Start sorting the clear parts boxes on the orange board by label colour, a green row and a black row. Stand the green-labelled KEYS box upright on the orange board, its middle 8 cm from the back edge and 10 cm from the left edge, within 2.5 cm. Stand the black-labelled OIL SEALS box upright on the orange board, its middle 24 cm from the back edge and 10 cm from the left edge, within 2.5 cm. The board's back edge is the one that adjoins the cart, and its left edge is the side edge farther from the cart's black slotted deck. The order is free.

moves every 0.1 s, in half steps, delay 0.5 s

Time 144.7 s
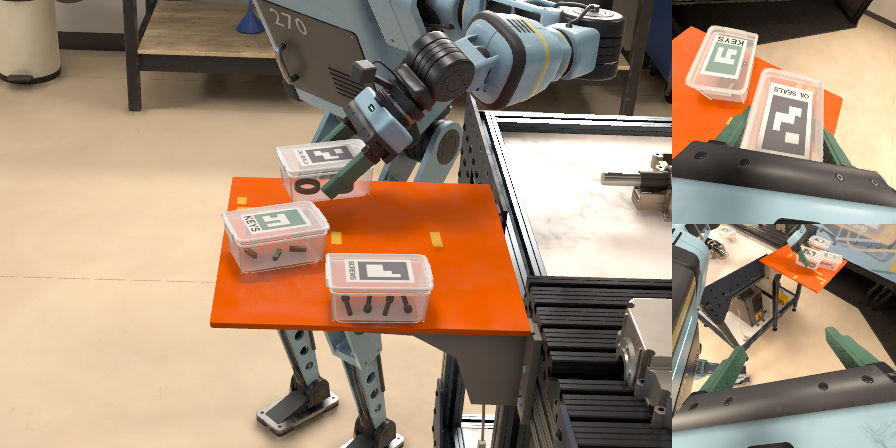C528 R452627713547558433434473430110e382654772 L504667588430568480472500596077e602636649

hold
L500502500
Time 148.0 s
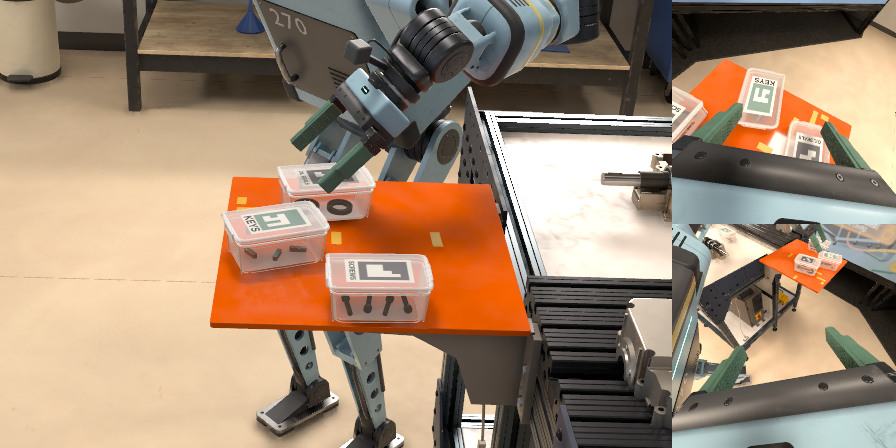C528 R452627713547558433434473430110e382654772 L500652571430567476467499595110e590622644

hold
L500500500
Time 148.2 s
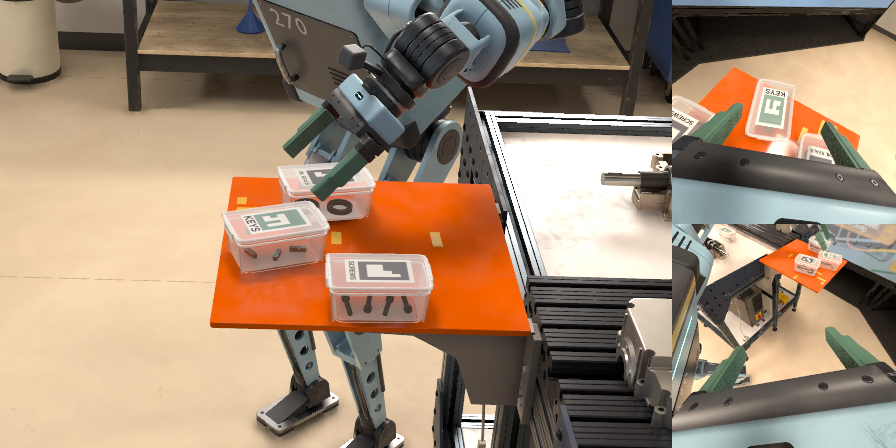C528 R452627713546558433434473430110e382654772 L498651565430567475466499594110e583620641

hold
L493510499500498500500
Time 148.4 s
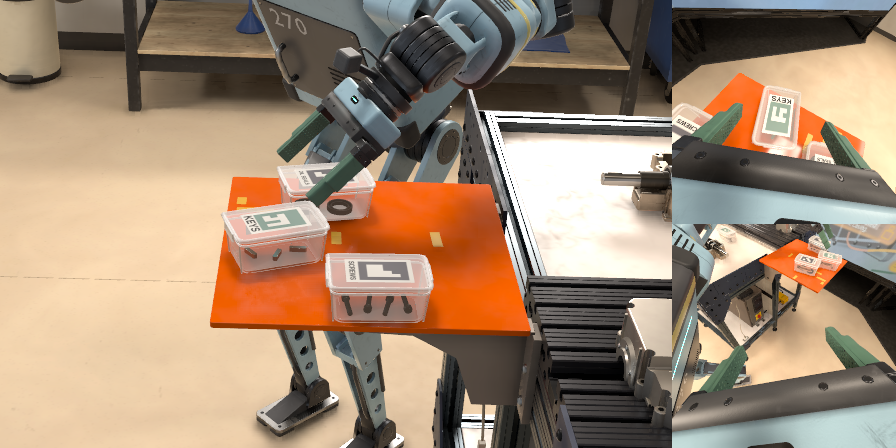C528 R452627713546558433434473430110e382654772 L496651561430566475466499594110e579619640

L484528496
L476546496499496499500
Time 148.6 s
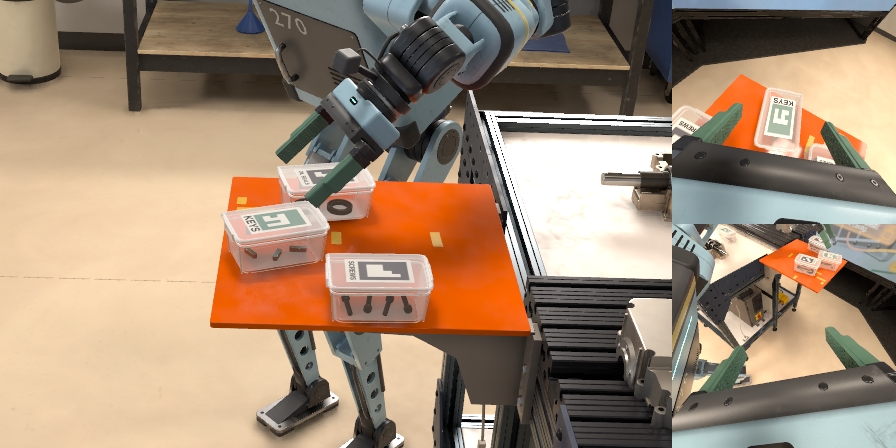C528 R452627713546558433434473430110e382654772 L496651561430566475466499594110e578619639

L472556491
L470558490500496500500e479524487
L476550490
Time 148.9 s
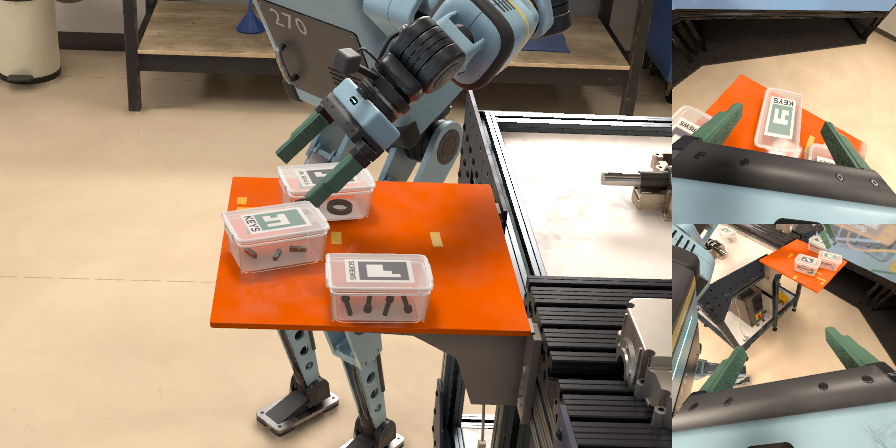C528 R452627713547558433434473430110e382654772 L496650560430566474466500594110e578619639

L483540491
L487528496
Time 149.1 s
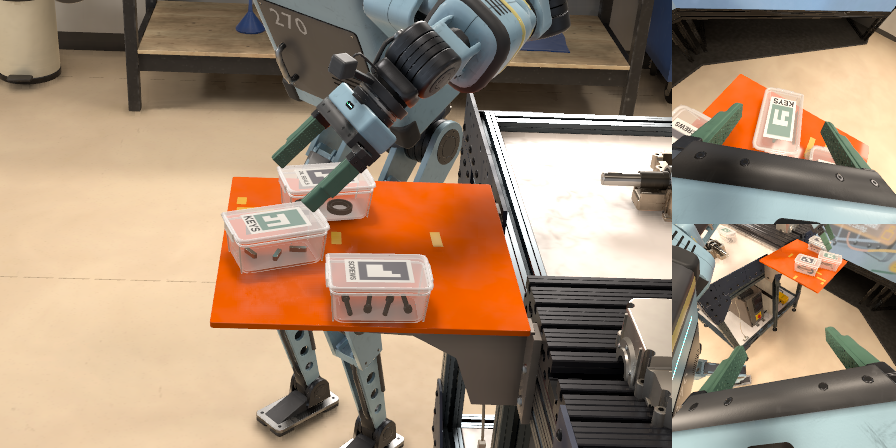C528 R452627713547558433434473430110e382654772 L494653560430566474465500594110e577619639

L492516497
L496506499
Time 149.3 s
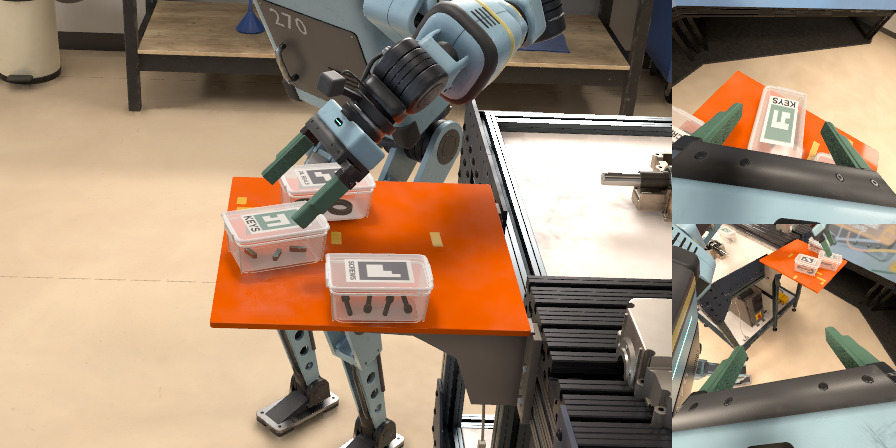C528 R452627713547558433434473430110e382654772 L491659559431567473464500593110e575620638

L500502500
hold
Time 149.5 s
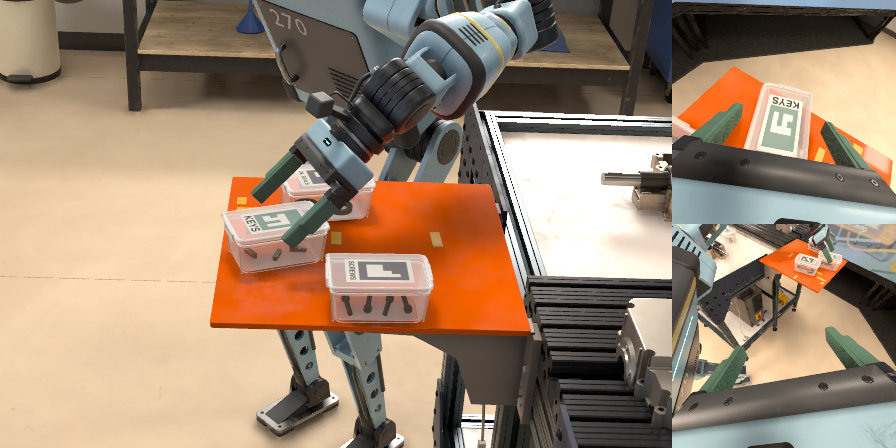C528 R452627713547558433434473430110e382654772 L488665558431567472462500593110e572623636

hold
L500500500500500500462
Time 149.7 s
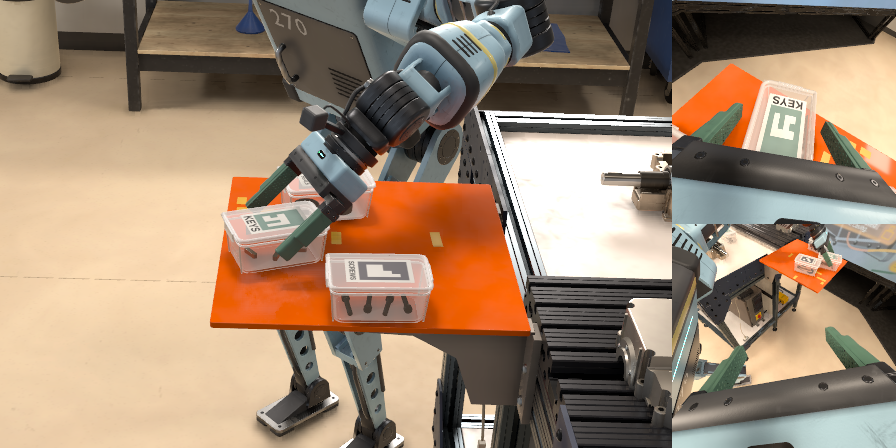C528 R452627713547558433434473430110e382654772 L487669558431566472462500593110e571624635

hold
hold
